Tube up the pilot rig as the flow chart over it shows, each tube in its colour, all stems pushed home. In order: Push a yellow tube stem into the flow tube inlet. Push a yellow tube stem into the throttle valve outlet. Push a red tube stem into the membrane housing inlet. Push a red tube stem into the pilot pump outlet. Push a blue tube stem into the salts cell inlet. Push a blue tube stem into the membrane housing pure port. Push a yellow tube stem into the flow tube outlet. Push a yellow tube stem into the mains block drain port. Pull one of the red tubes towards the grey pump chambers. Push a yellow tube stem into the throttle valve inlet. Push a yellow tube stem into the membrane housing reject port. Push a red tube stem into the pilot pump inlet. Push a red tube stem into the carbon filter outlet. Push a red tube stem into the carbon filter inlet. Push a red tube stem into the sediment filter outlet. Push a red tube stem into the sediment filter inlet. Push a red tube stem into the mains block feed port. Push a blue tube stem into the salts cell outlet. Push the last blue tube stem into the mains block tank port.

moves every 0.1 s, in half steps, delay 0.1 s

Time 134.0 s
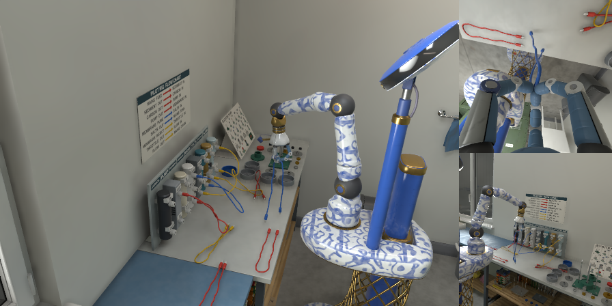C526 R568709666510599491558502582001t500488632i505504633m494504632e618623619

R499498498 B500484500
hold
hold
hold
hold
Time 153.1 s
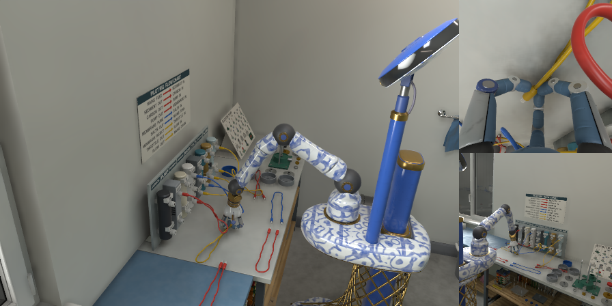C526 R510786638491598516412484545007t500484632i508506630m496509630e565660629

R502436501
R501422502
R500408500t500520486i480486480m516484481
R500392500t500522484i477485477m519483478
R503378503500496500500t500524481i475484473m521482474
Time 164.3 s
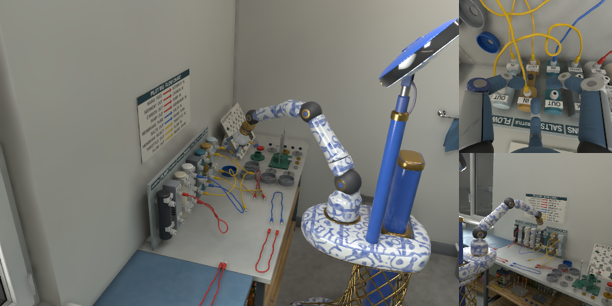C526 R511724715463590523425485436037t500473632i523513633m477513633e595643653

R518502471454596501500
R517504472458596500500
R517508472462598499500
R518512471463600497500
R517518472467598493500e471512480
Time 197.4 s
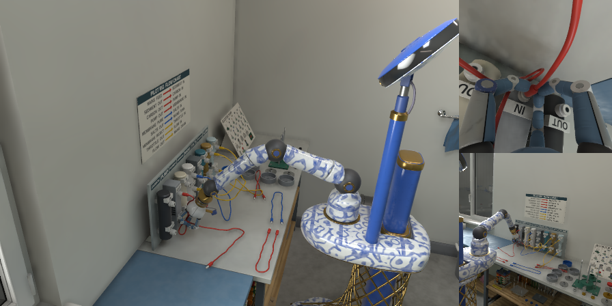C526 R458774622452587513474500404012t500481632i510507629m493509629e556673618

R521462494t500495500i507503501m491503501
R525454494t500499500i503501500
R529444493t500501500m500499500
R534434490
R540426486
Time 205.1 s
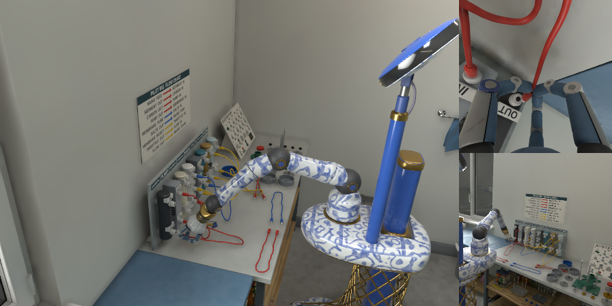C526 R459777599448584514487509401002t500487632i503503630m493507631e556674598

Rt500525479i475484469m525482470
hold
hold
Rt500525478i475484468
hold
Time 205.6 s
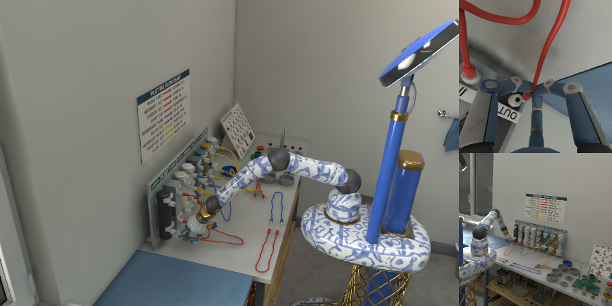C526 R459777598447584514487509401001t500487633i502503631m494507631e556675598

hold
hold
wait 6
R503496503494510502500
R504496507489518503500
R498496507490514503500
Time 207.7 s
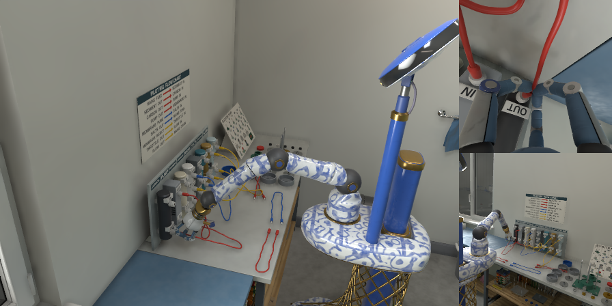C526 R457774599452587514470499404001t500487633i502502631m494507631e555676601

hold
hold
R487490504
R489490505
R490488507
R488488510
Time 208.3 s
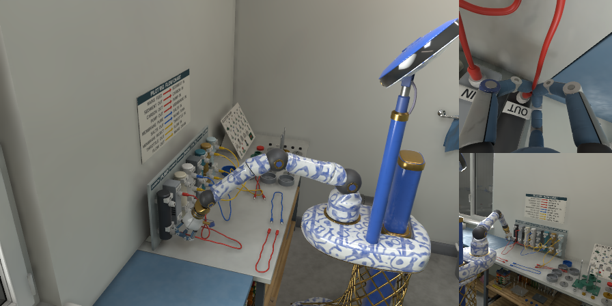C526 R456773599453587513469498405001t500487633i502502631m494507631e555677602

hold
hold
R485488507
R483488505
R481488508
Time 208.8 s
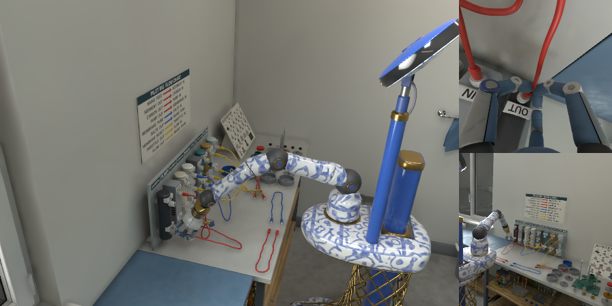C526 R456773599453587513469498405001t500487633i502502631m494507631e555677603

R480486510
R480488510m525482469
R481492512
hold
hold
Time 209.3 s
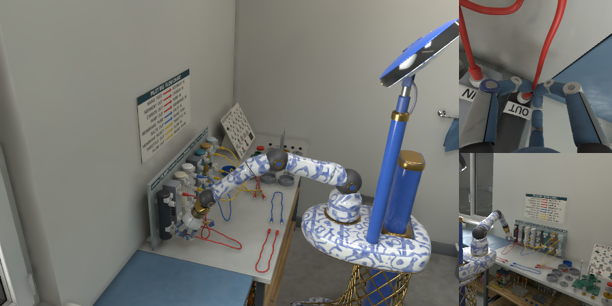C526 R456773599453587513469498405001t500487633i502502631m494507631e555677603

R492492507
R504492505
R515492502i474484468
R525492499t500525477i474484467
R532494495t500525477m526481468
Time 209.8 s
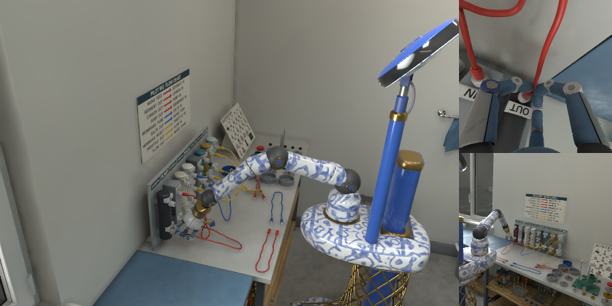C526 R457773600452587513470498405001t500488634i502503631m494508631e555675602

R538496493t500526476i474483466
R522494496
hold
Rt500525478i475484468m525481470
R500500500t500522482i478485475m522483476
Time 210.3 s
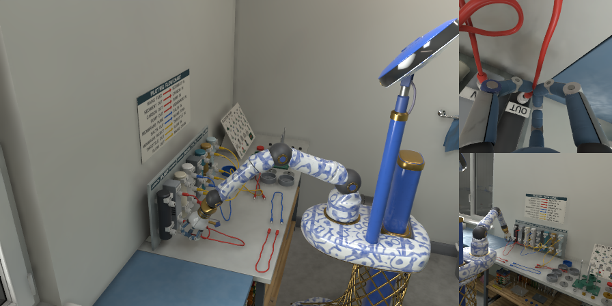C526 R463772599452587513470498405001t500488634i502503631m494508632e558670600

R502498499t500520484i479486478m520484479
R511484497
R526466490501498498500t500517487i483489483m516486484
R547452477504488493500t500515489i486490486m513488487
R560448463508472485500t500517487i483489483m516486484
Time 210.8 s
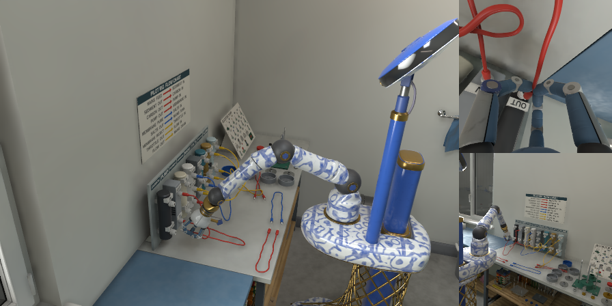C526 R466768597452587513471499404001t500487634i502503632m494508632e560666600

R555474446513446473500t500516488i484490485m515487486
R542506433516422462500t500519486i482488481m517486482
R530526428512408459500t500521483i479487477m520484478
R528534427507404460500t500523481i477485473m522483475
R528540429500402465500t500525478i475484469m524482471
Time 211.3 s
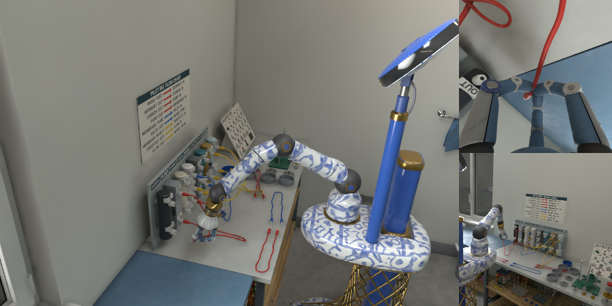C526 R479767580474597501534510407001t500487634i502503632m494508632e561663607

R525552432495406470500t500526476i473483465m526481467
R517576453492432481500
R510594472493460490500
R505582488496484495500
R503558497
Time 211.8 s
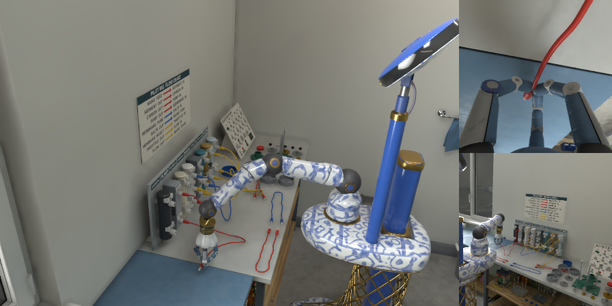C526 R485786567497599489583496444001t500488634i502503632m494508632e552685609

R502528499t500525478i475484468m525481470
R500508500t500522481i478486474m522483475
Rt500520484i479487478m520484479
hold
Ri480487478m520485479
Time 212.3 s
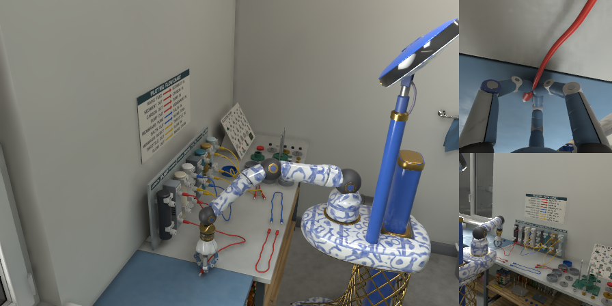C526 R485791567497599489583496444001t500487634i502503632m494508632e551691608

Rt500512493i489493491m511490491
Rt500490507i513506508m489503508
Rt500474510i532517513m471514513
Rt500469510i537520512m470514512
Rt500476505i528515507m477511506
R501506502500500500500t500483502i520511503
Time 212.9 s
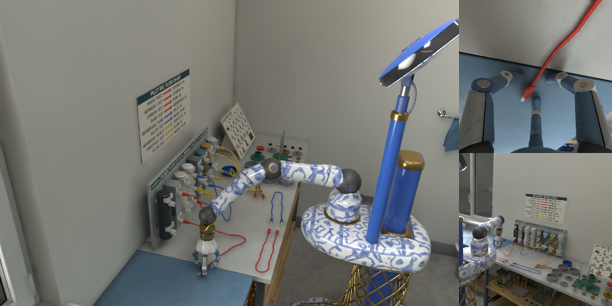C526 R485790567497599489583496444052t500465643i526516643m469519645e551691608

Rt500490500i516508502m496501500
Rt500495498i515508502
R502510501t500499498i514507502
Rt500503500i514507503
Rt500503502
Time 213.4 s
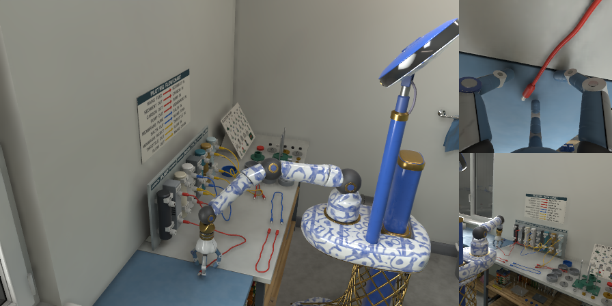C526 R485790567497599489583496444071t500454643i536521643m463521645e551691608

Ri513506503
Rt500501502i512505503
Rt500501501
R502508501i511504503
R502506501i510504503
R502502501
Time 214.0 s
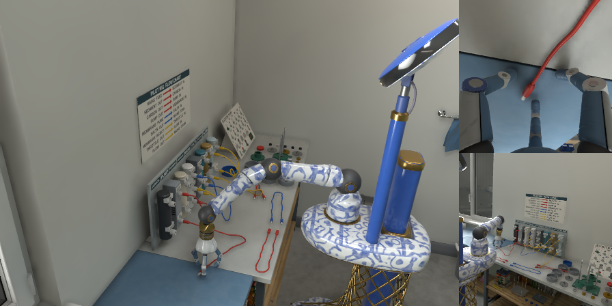C526 R485789567498599489583496444071t500457645i538523645m463521645e551691608

R502500501i510503502
R501496502
R501492502i509502501
R500484500i504501500
R502472499i493497498
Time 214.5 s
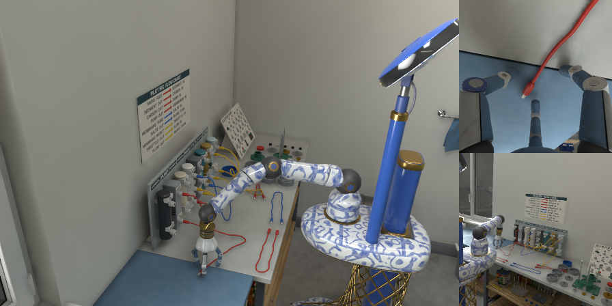C526 R485788567497599489583496444077t500457645i547525648m463521645e551689609

R502458499i491496498
R500450500i492497498
R500464500
hold
hold
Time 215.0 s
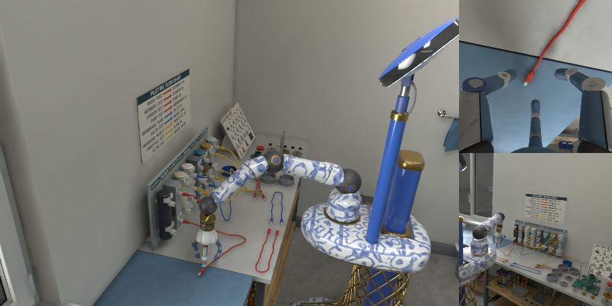C526 R485779567497599489583496444070t500457645i538522645m463521645e552683610

hold
R494500495497490503500t500505494i494497493m505497493
R487504491494480506500t500509490i489494487m509494487
R483518491490474507500t500511488i489494488m510494488
R484532490490474507500t500510492i491495493m509495493
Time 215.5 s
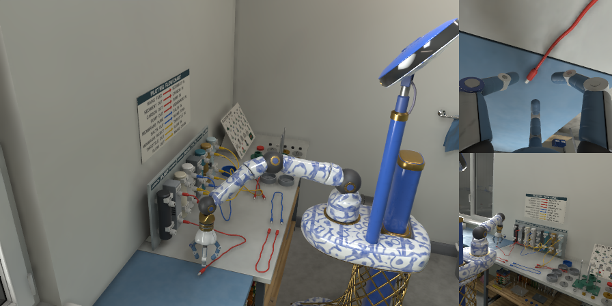C526 R483779565496599485588497453054t500464638i530517637m470517637e552684610

R489536493493484504500i497498498m503498498
R496530495t500504499i497498500m503498500
R502518499t500502501i497498498m503498498
R501506502t500504501i485491492m515492492
Rt500497500i499500500m501500500
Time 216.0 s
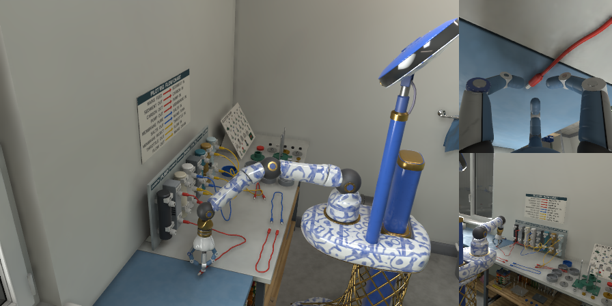C526 R482787564495598481592497462037t500473633i523513632m477513632e551691611

Rt500500499
R500500500t500503499i502501504m498501504
R504512499501502502500t500506500i498498502m502499502
R508524498t500506500
R506528498500502500500t500506500i496497500m504497500
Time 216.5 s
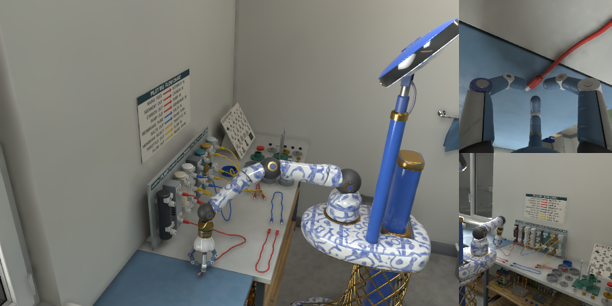C526 R482789564494598481592498461028t500477633i519511633m481511633e551691611

R502526501i495498500m504497500
R501520502t500504500i495498500m505497500
R500512500t500504500i495498500m505498500
R500508500t500499500i496497500m505498500
Rt500504497i494496497m507496496
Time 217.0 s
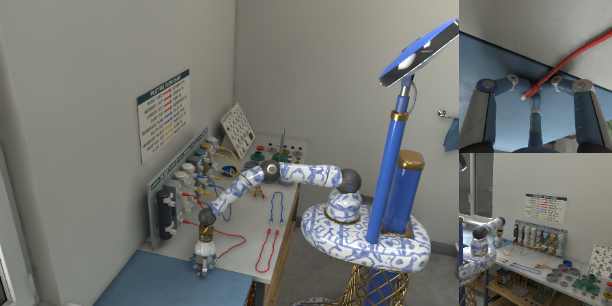C526 R483793564494598481592498460016t500483633i513508632m487508633e550694611

Rt500514490i483489486m518489484
Rt500523483i475485474m525485472
R502502499t500525481i475484471m525484470
R502498499i477483474m522483473
Rt500522484i478484476m520484475
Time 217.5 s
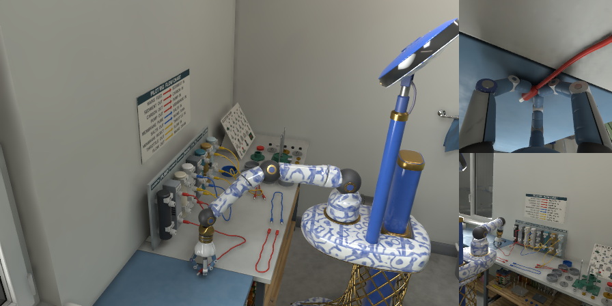C526 R483794564494598481592498460008t500484631i507508629m495508630e550695611

R500498500t500519488i481485482m517485481
Rt500518489i482486484m516486483
R500496500i482486483
R500488500
R500482500
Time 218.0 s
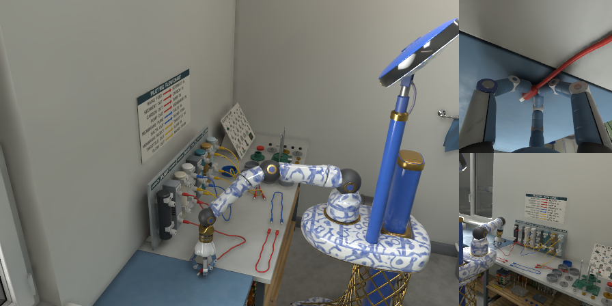C526 R483793564494598481592498460008t500484632i507508630m495508631e550695611

R501476502
R500476500
R500484500
hold
hold
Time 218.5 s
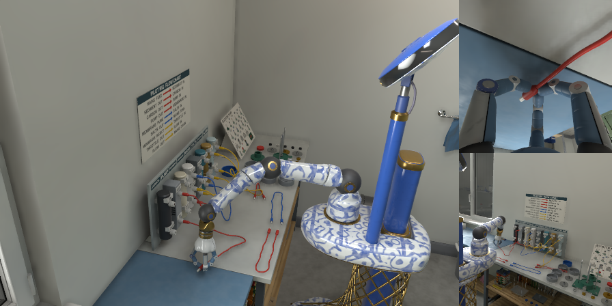C526 R483788564494598481592498460008t500484632i507508630m495508631e551691611

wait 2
R500496500
R500480500
R501458502502502499500
R498434513503516503500
R494420527507534508500
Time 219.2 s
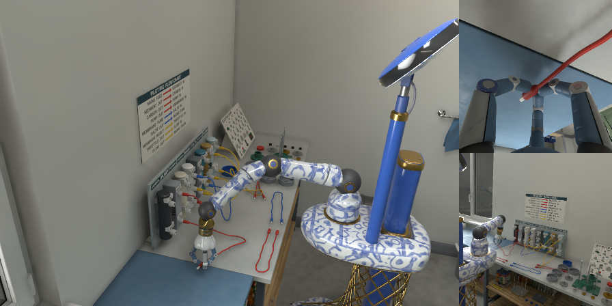C526 R483784564494598481591498460008t500484632i507508630m495508631e551688612

R488432550509562516500t500521485i479484479m519484478
R482456566507584523500t500523482i477483475m521483474
R478472573502592529500t500525480i475482471m523482470
R477478576498594534500
R471486578493592538500
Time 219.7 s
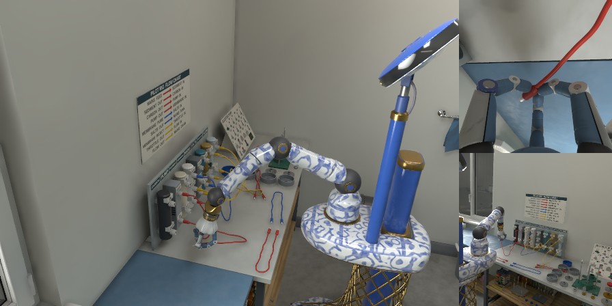C526 R478769578471596496552513416008t500485632i507508630m495508631e559666610

R463496576489584539500m523481470
R444522563490560530500
R432548544493532519500
R440554529
R458540515
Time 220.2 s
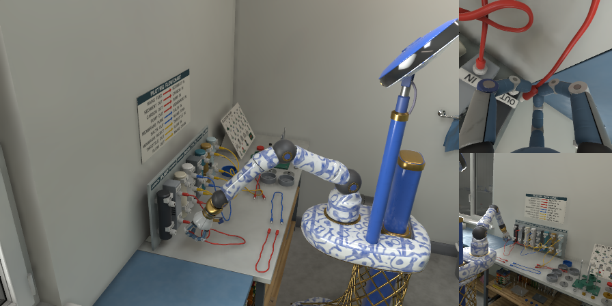C526 R465771596449585514489509401008t500485632i507508631m495508631e560667597

R480520504501500502500
R494508500t500524481i476482473m522482472
Rt500521485i479484479m519484478
Rt500519487i481485482m517485481
Ri481485481
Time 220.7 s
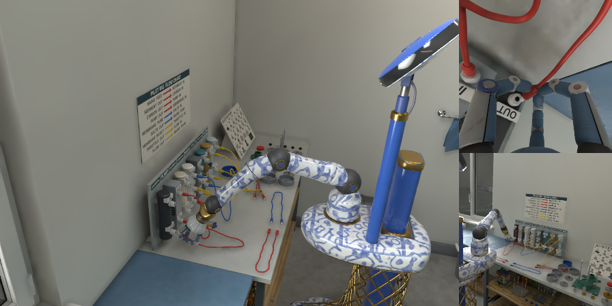C526 R459777598448584514488509401008t500485633i507508631m495508631e556675598

hold
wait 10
R491500505
R481502508
R480502508
R485502507
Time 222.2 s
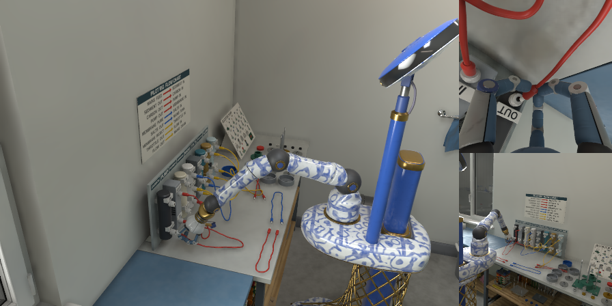C526 R457777599448584514488509401008t500485633i507508631m495508631e555676599

R487498504
R489498503
R492494502
R492486502t500522484i478483477m519483477
R490478503498504499500t500524481i476482473m521482473
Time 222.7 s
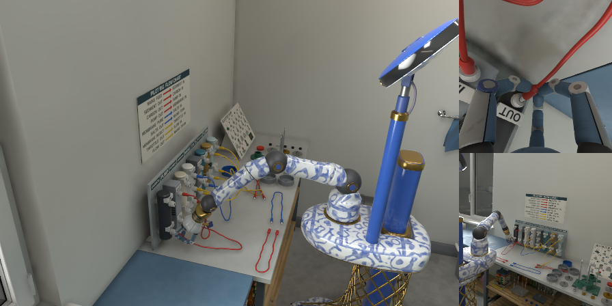C526 R455777600448584514488509401008t500485633i507508631m495508631e554679601

R484472503493510498500t500526479i474481469m523481469
R476476503491512497500
R470488503493510496500
R468492505496506499500
R466496506
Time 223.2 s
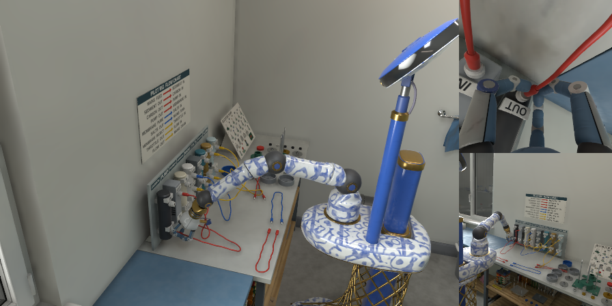C526 R452774600452587514480505402007t500484633i507508631m496508631e553682604

R470494505
hold
Ri473482470
hold
R475496501t500521485i477485479m518486478
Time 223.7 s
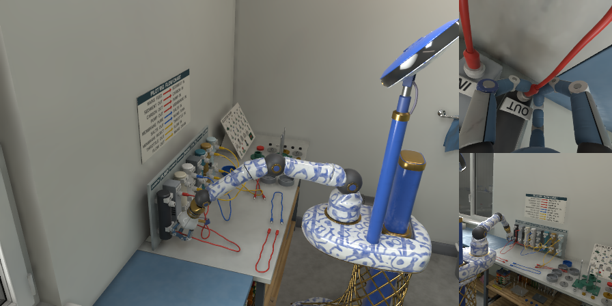C526 R452774600453587514479504402008t500484633i509507631m497508631e553684604

R491496497t500508496i491494495m507494494
R506494494t500499500i499500500m499500500
R510490493t500499500i501500500m499501500
R513486494t500499499i502501500m499501499
R523480493t500499499m499501499
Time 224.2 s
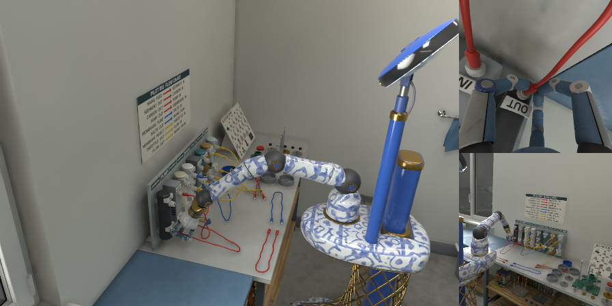C526 R453773600452586514479504402011t500481634i509508632m495508632e553680604

R534474490t500496499i505503500m494503500
R552462484t500494499i508503500m488504500
R569450481499502498500t500497499i508503501m488503501
R580432488497506497500t500500499m491501501
R583416498494512494500
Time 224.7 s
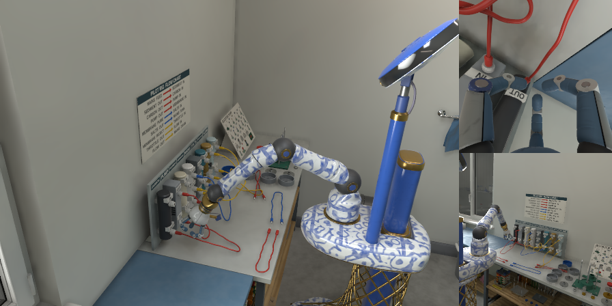C526 R466763596452586513479503402026t500476633i517511632m485512632e561664600

R578406510491520492500t500501500
R571400520488526489500
R574404532486532488500m499500500
R581420538485538486500
R593458545484546482500
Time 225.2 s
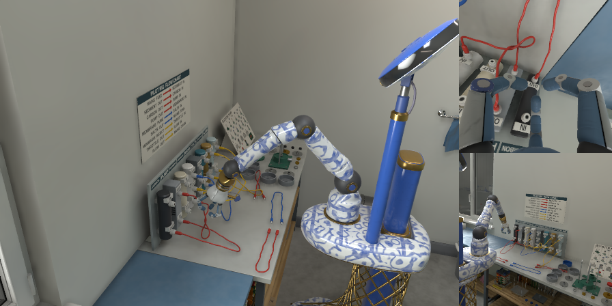C526 R487738601461591514457495410028t500478632i519511632m482511632e579641604

R601498549484552482500
R601532551486552481500
R599552549488552483500
R594562547491550484500
R594564547493550483500
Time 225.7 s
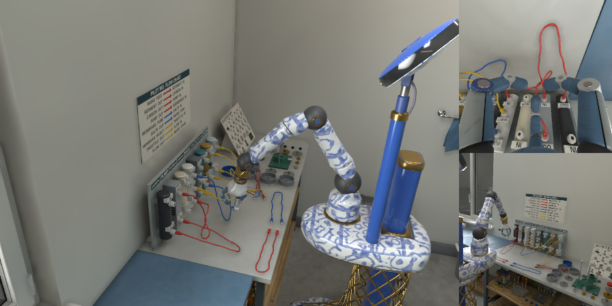C526 R513743614481597515421494439028t500478632i519511632m481511632e590633609

R594562547495550483500
R596564546495550485500
R594562547500550485500
R594562547501550483500
R591566545502548485500
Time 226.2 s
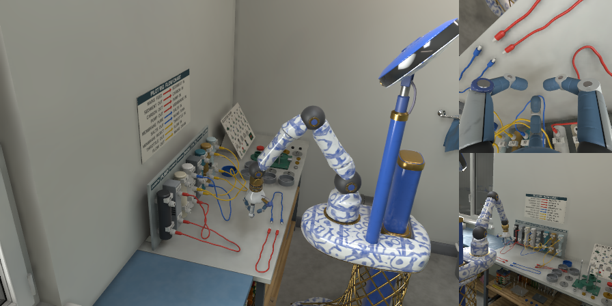C526 R539760627502599516402504482028t500478632i519511632m481511632e589634610

R586570543504546486500
R569578533505536488500
R547584523503524491500
R524572511503512495500
R509552503
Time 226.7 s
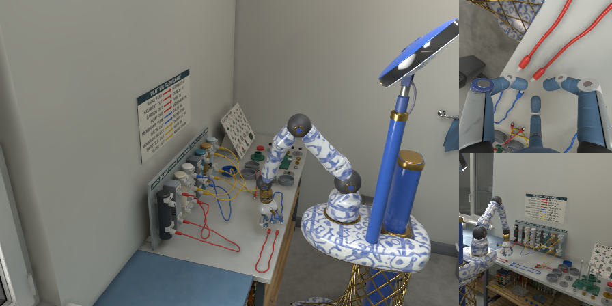C526 R558781636517597515402515514028t500478632i519511632m481511632e576643613

R502526499
R498508501
hold
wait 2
R500504500
R498508499
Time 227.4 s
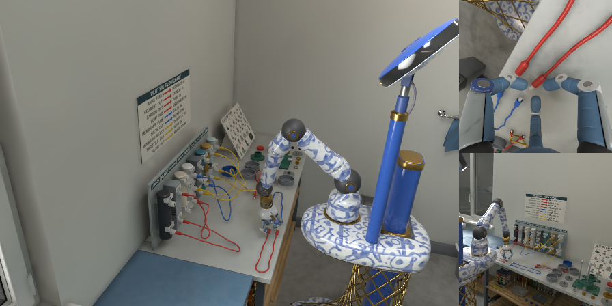C526 R558786636517597516402515515028t500478632i519511632m481511632e571648613

R496508499
R496508501
R496508501
R496508501499500502500
R496508501
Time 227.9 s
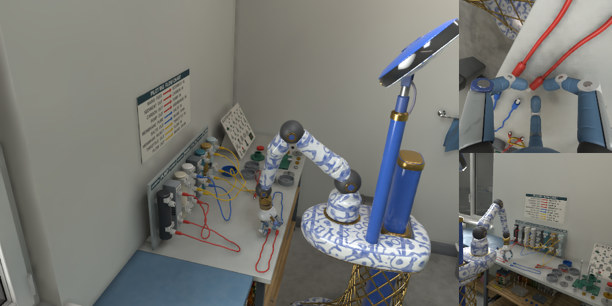C526 R557788636517597516402515515028t500478632i519511632m481511632e569650613

R496510501500498500500
R498510499
R499510498
R500510500
R500510500
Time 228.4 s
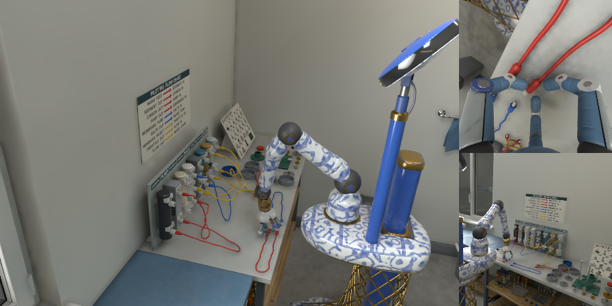C526 R556791636517597515402514514028t500478632i519511632m481511632e568652613

R500510500
R500510500
R500498500i501500501
hold
hold
